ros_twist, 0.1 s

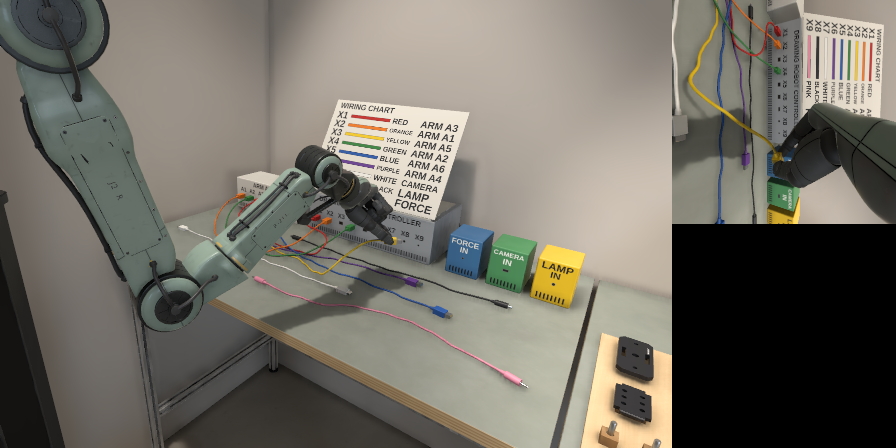R 617 205 135, 67 -21 -71, 30 96 -1, 2, tips 19 42 148, 21 72 151, 8 54 75, -13 52 68. Base. Camera 278 -614 493, 24 90 -36, 97 -24 4

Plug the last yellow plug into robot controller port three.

twist: {linear: {x: -0.091, y: 0.247, z: 0.001}, angular: {x: 0.02, y: -0.05, z: 0.96}}
gripper: {position: 0.000}
thumb: {thumb_x: 0.000, thumb_y: 0.000, thumb_z: 0.000}
index: {index_x: 0.000, index_y: 0.000, index_z: 0.000}
middle: {middle_x: 0.000, middle_y: 0.000, middle_z: 0.000}
ring: {ring_x: 0.000, ring_y: 0.000, ring_z: 0.000}
cmd_vel: {linear: {x: 0.000, y: 0.000}, angular: {z: 0.00}}
